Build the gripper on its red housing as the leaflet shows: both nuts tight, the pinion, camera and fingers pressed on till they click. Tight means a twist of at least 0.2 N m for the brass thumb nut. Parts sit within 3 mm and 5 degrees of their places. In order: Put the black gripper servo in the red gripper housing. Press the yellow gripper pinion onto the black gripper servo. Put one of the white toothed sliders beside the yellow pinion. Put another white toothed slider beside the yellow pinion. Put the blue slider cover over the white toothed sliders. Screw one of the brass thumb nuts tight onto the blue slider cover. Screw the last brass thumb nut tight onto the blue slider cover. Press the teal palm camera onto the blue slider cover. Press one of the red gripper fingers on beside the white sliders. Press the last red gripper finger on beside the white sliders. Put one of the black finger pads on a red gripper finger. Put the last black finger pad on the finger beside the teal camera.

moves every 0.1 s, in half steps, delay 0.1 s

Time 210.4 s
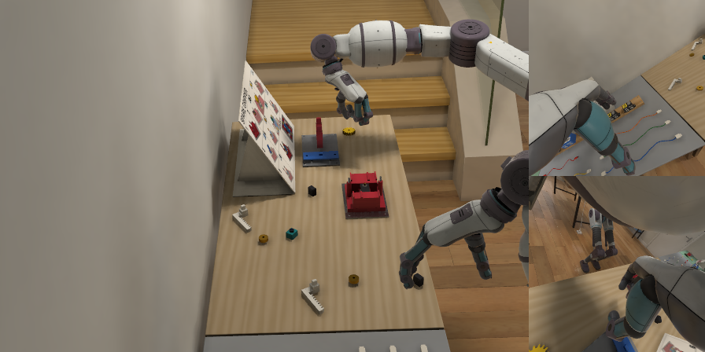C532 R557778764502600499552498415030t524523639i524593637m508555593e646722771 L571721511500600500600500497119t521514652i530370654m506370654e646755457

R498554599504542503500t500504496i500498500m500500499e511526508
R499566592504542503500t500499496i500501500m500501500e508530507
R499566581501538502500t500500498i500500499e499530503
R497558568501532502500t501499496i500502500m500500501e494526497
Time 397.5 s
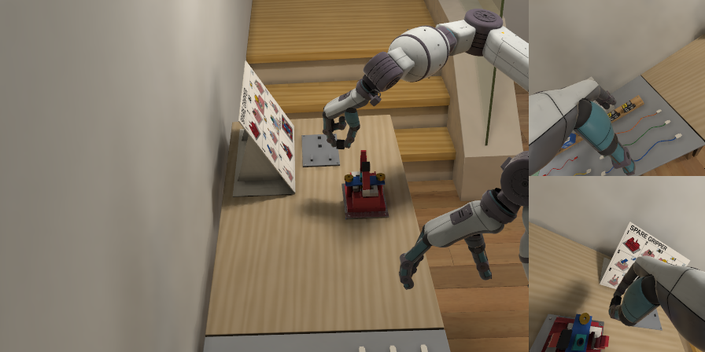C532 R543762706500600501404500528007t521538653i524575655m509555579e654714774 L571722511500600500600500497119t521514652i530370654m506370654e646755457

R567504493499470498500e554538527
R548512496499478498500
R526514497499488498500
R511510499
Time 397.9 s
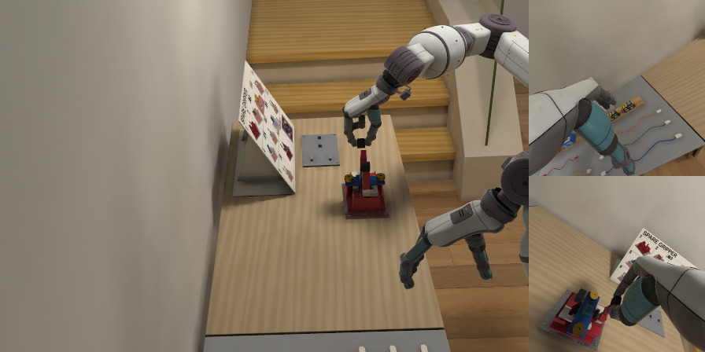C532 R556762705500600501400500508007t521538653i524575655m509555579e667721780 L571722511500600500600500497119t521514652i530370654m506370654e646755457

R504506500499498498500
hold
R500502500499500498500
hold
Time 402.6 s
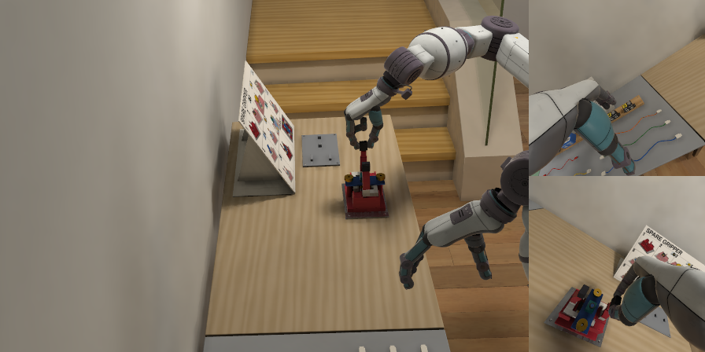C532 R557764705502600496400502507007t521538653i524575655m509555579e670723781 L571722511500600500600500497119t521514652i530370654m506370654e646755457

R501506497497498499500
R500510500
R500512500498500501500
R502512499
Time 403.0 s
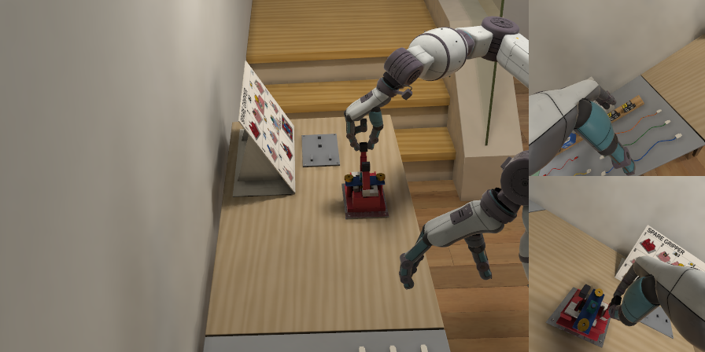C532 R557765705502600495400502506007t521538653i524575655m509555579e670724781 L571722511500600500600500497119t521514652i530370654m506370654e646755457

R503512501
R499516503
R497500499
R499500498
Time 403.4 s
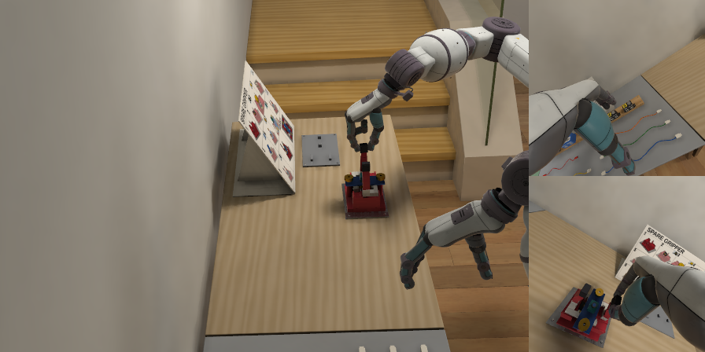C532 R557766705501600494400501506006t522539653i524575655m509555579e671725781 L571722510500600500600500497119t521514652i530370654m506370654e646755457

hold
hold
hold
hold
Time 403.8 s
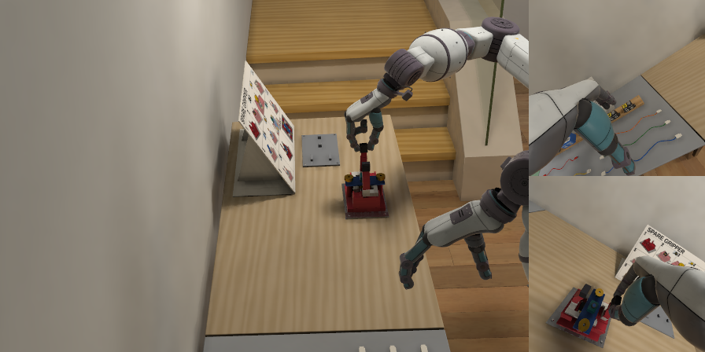C532 R557766705501600494400501506007t521538653i524575655m509555579e670724781 L571722511500600500600500497119t521514652i530370654m506370654e646755457

hold
R500504500
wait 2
R500502500t503516496
R498502501
hold
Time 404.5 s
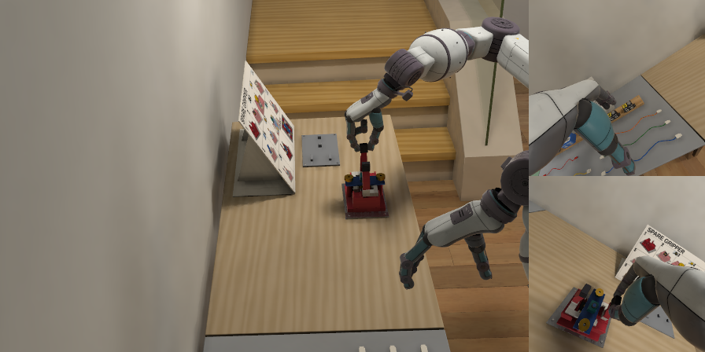C532 R557766704501600494400501506007t522538653i524575655m509555579e670725781 L571722511500600500600500497119t521514652i530370654m506370654e646755457

R500498500
R502500499
R503500498
R501498497
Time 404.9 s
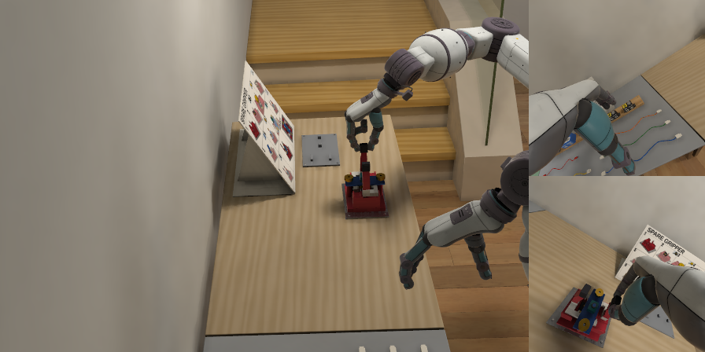C532 R557766704501600494400501506007t522538653i524575655m509555579e670725781 L571722511500600500600500497119t521514652i530370654m506370654e646755457

hold
R499502498
R500506500
R500508500
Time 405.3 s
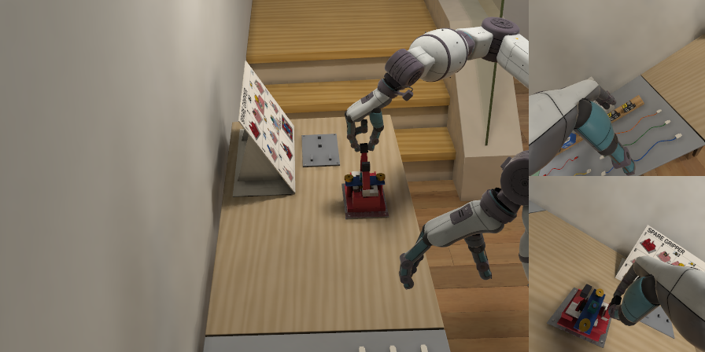C532 R557766704501600494400501506007t522538653i524575655m509555579e670724781 L571722511500600500600500497119t521514652i530370654m506370654e646755457

hold
R498506501
R497502502
R496502500
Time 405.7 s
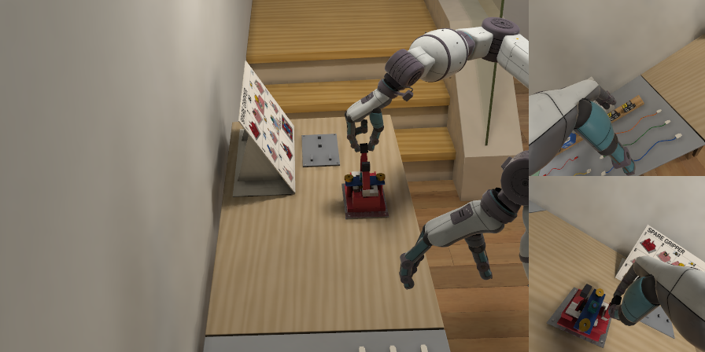C532 R557766704501600494400501506007t522538653i524575655m509555579e670725781 L571722511500600500600500497119t521514652i530370654m506370654e646755457

hold
R497500502
hold
R499502503
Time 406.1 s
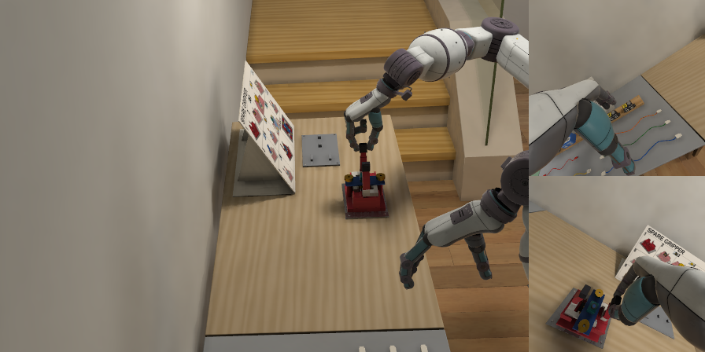C532 R557766705501600494400501506007t522538653i524575655m509555579e670724781 L571722511500600500600500497119t521514652i530370654m506370654e646755457

R502500503
hold
R502502499
R502504499
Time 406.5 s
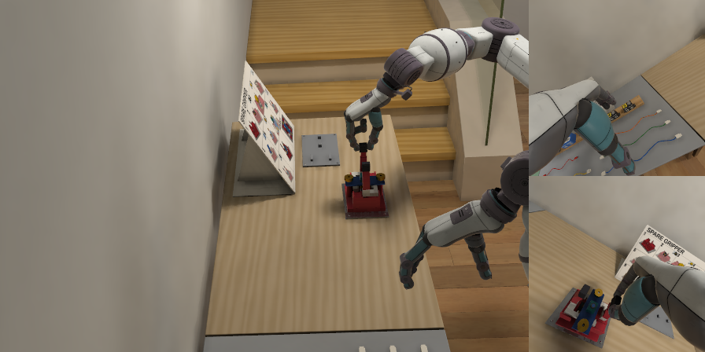C532 R557766705501600494400501506007t522538653i524575655m509555579e670725781 L571722511500600500600500497119t521514652i530370654m506370654e646755457

R500506500
hold
R500506500
hold
R500508500
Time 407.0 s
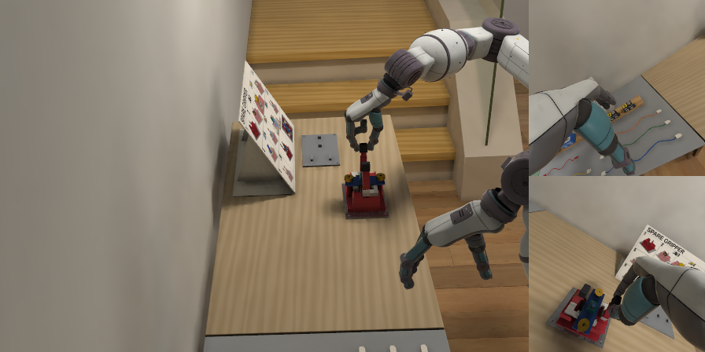C532 R557766705501600494400501506007t522538653i524575655m509555579e670725781 L571722511500600500600500497119t521514652i530370654m506370654e646755457

hold
hold
R500506500
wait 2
R498506501
hold
R501504502
R503502501
hold
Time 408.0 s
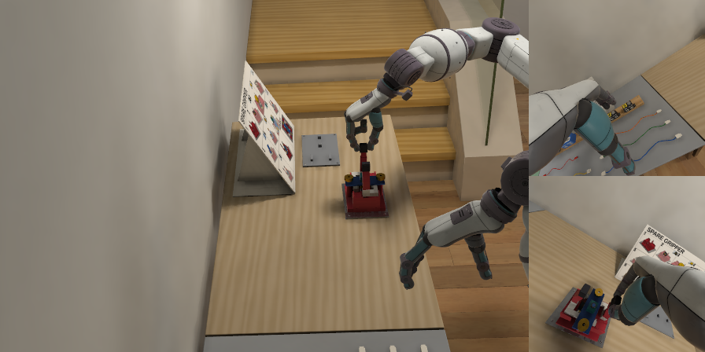C532 R557766705501600494400501506007t522538653i524575655m509555579e671725781 L571722510500600500600500497119t521514652i530370654m506370654e646755457

R503500498
hold
R502502499
R500504500
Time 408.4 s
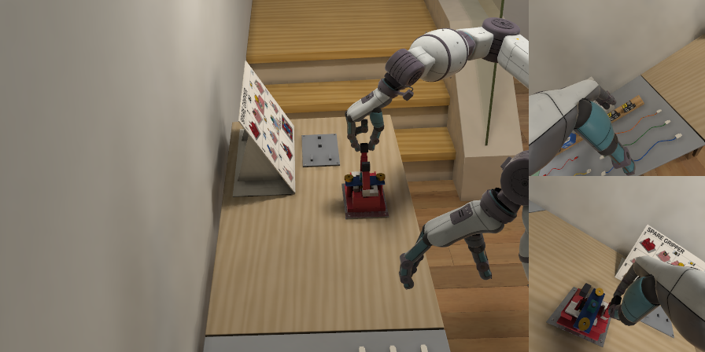C532 R558766705501600494400501506007t522538653i524575655m509555579e671725782 L571722511500600500600500497119t521514652i530370654m506370654e646755457

R500506500
hold
R498504501
R498502501
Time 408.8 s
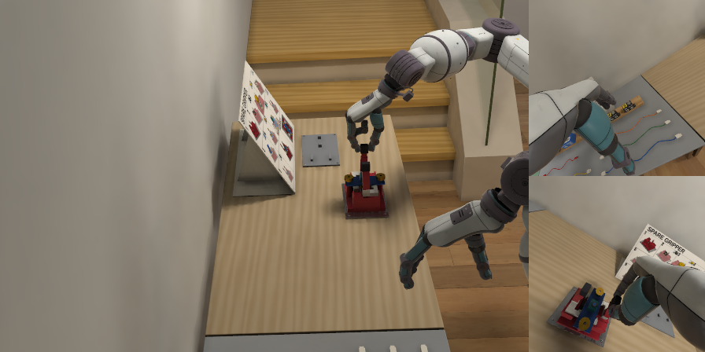C532 R558766705501600494400501506007t522538653i524575655m509555579e671725782 L571722511500600500600500497119t521514652i530370654m506370654e646755457

R500504500t501516495
hold
R500504500
R500504500
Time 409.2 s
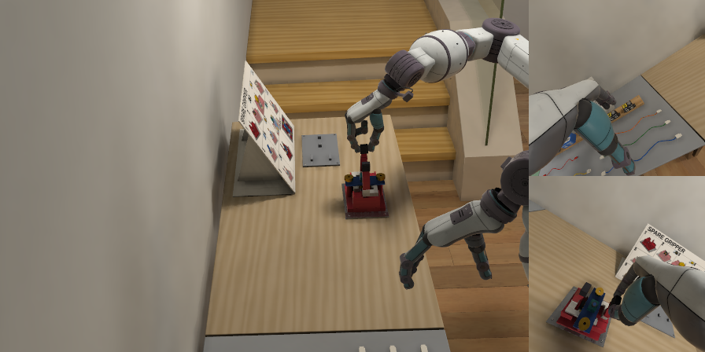C532 R558767705501600494400501506007t522538653i524575655m509555579e671725782 L571722511500600500600500497119t521514652i530370654m506370654e646755457

R500506500
hold
R500506500
R500504500500502500500
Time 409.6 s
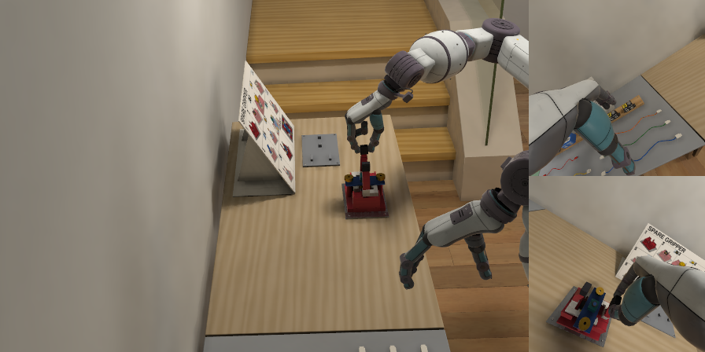C532 R558767705501600494400501506007t522538653i524575655m509555579e671725782 L571722511500600500600500497119t521514652i530370654m506370654e646755457

R501504502
R500504500
R500506500
hold
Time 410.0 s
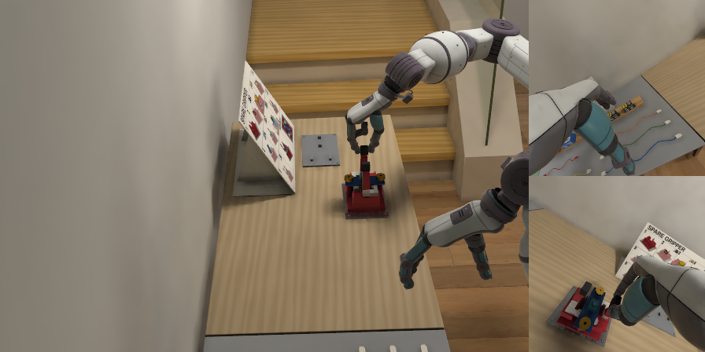C532 R558768705501600494400501507007t522538653i524575655m509555579e671726782 L571722511500600500600500497119t521514652i530370654m506370654e646755457

hold
R500506500499500503500
hold
R501506502
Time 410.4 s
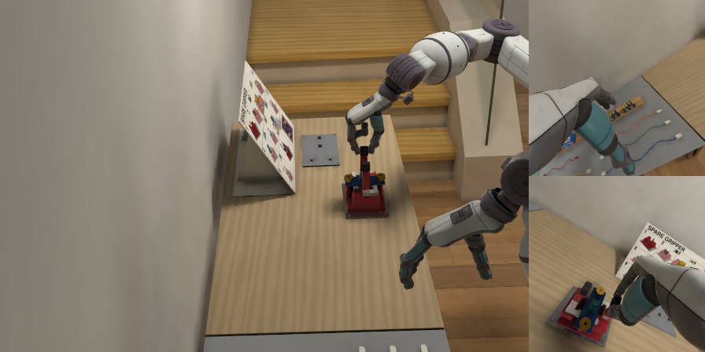C532 R558769705500600494400500507007t522538653i524575655m509555579e671726782 L571722511500600500600500497119t521514652i530370654m506370654e646755457

hold
R498506501
R500506500501502502500
hold
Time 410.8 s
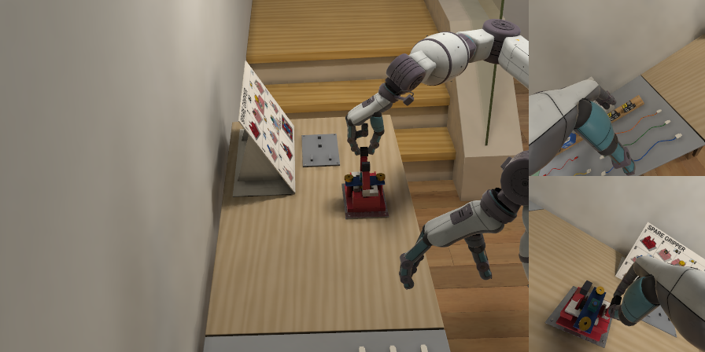C532 R558769705499600494400500507007t522538653i524575655m509555579e672726782 L571722510500600500600500497119t521514652i530370654m506370654e646755457

R500504500
hold
R500504500
R500504500
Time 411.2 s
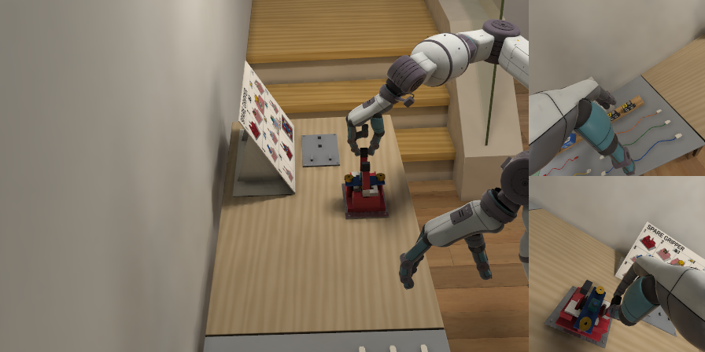C532 R558770705499600495400499508007t522538653i524575655m509555579e672727782 L571722511500600500600500497119t521514652i530370654m506370654e646755457

R500504500
R500504500
hold
R500506500499500503500
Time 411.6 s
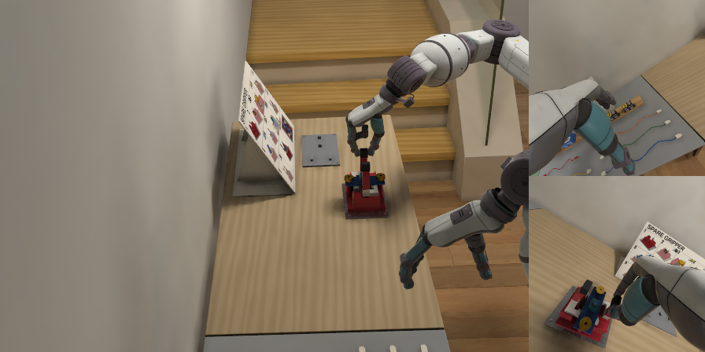C532 R558770705499600495400499508007t522538653i524575655m509555579e672727782 L571722511500600500600500497119t521514652i530370654m506370654e646755457

hold
R501508502
R500508500
R500506500
R500506500500500500500
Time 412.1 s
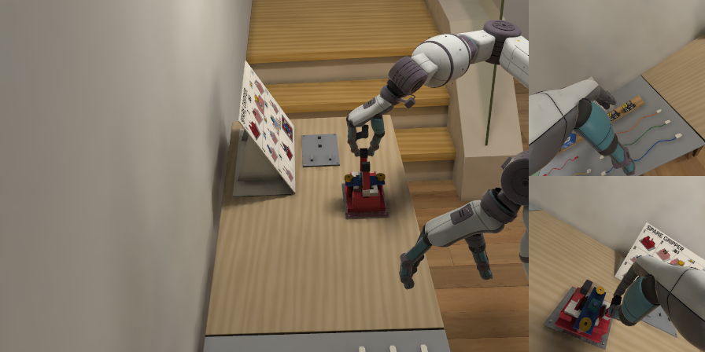C532 R558770705497600494400498508006t522538653i524575655m509555579e673727782 L571722510500600500600500497119t521514652i530370654m506370654e646755457

R501506502501500502500
R500500500500500500500
hold
R498502501
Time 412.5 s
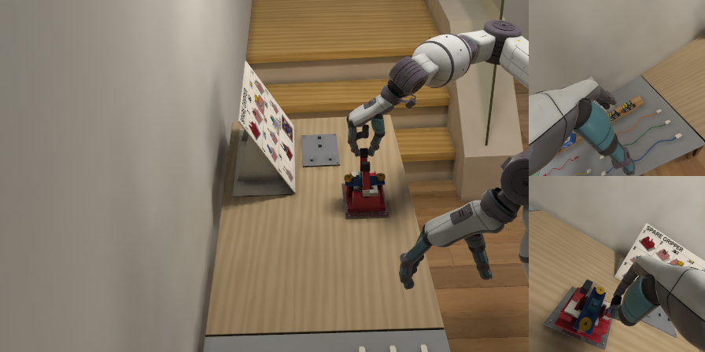C532 R558770705497600494400497508006t522538653i524575655m509555579e673727782 L571722511500600500600500497119t521514652i530370654m506370654e646755457

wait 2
R500502500t500508498i501492498
R500504500t499500500i500499500
Rt500499500i500501500
hold
Rt501499500i500501500
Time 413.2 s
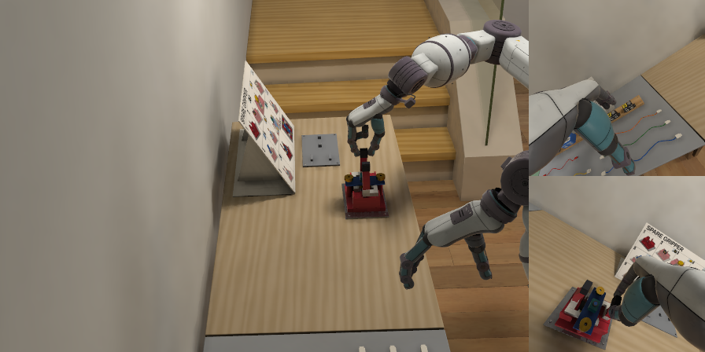C532 R558770705497600494400497508009t521537653i523577655m509555579e673727782 L571722510500600500600500497119t521514652i530370654m506370654e646755457

hold
Rt500496500i499504500
Rt500496500
Rt500497500m500500501
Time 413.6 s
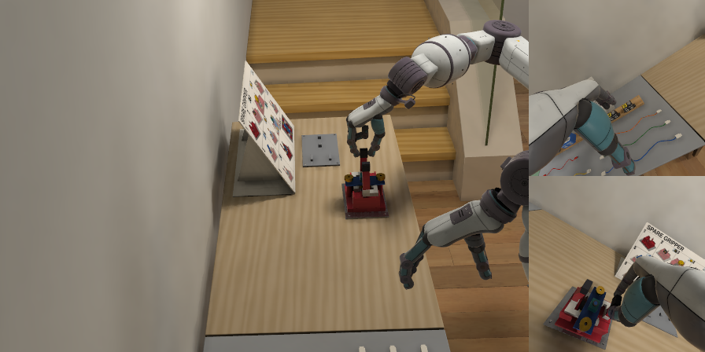C532 R558771705497600494400497508011t522535653i523579655m509555579e673727782 L571722511500600500600500497119t521514652i530370654m506370654e646755457

Rt500499500i500502500m500499506
R500498500t500501500m500500507
R500492500m500500505
R500486500t500499500i500501499m500500503
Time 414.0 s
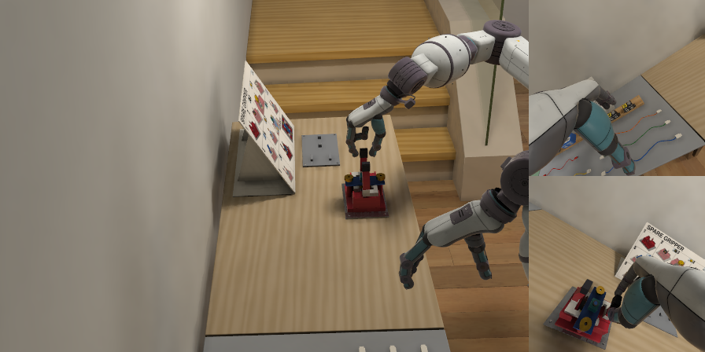C532 R558771705497600494400497508015t521533653i523582655m509555584e673727782 L571722511500600500600500497119t521514652i530370654m506370654e646755457

R505472504t500497500i500503499m500500503
R510456510t500499500i500501500
R520440523t500497500i499504500m499500503
R529432536m499500503
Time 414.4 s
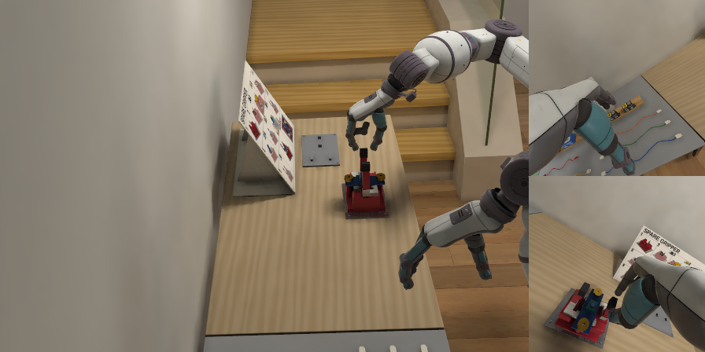C532 R559765706497600494400497508018t521531653i523584654m509555588e674727783 L571722511500600500600500497119t521514652i530370654m506370654e646755457

R542436550t500494500i499506500
R550446561t500492500i499508500m500500503
R553462562t500489500i499510500
R550478557i499508500
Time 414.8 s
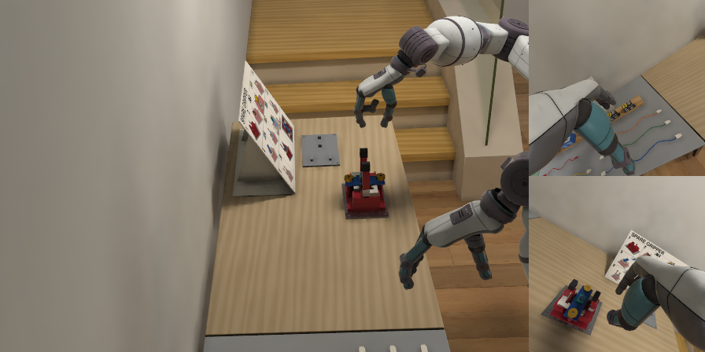C532 R567751716496600494400497508026t521526653i522590655m508555591e685728785 L571722511500600500600500497119t521514652i530370654m506370654e646755457

R536490544m500500501
R521498530
R510502513
hold
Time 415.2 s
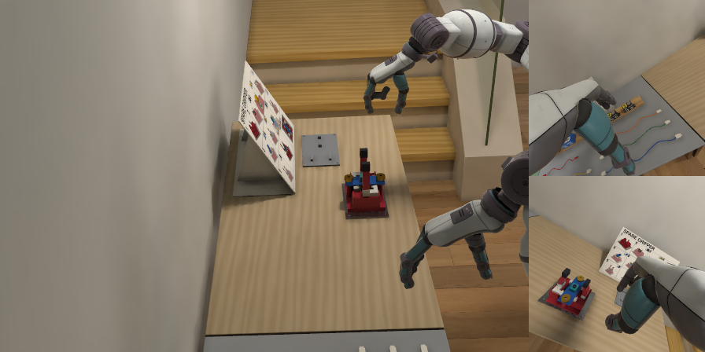C532 R576748726496600494400497508037t521518653i521598655m508555593e696731787 L571721511500600500600500497119t521514652i530370654m506370654e646755457

hold
hold
hold
hold
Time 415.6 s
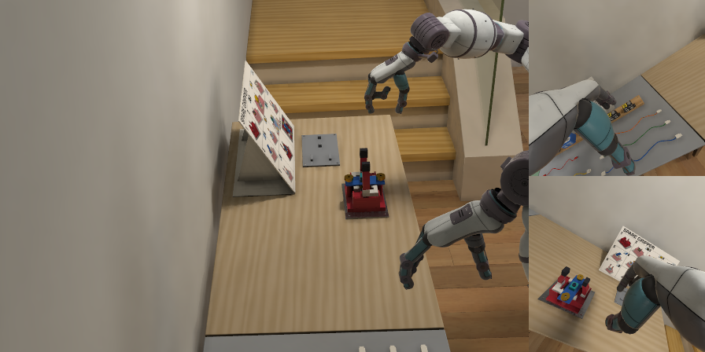C532 R576748726497600494400497508038t521518653i521598655m508555593e696731787 L571722511500600500600500497119t521514652i530370654m506370654e646755457

hold
hold
hold
hold
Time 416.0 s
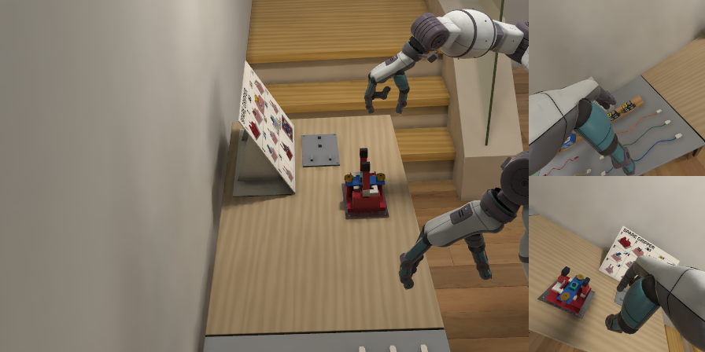C532 R576748726497600494400497508038t521518653i521598655m508555593e696731787 L571722511500600500600500497119t521514652i530370654m506370654e646755457

hold
hold
hold
hold
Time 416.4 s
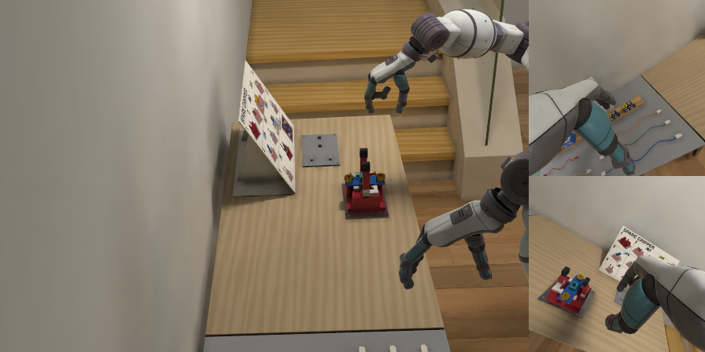C532 R576748726497600494400497508038t521518653i521598655m508555593e696731787 L571722511500600500600500497119t521514652i530370654m506370654e646755457

done
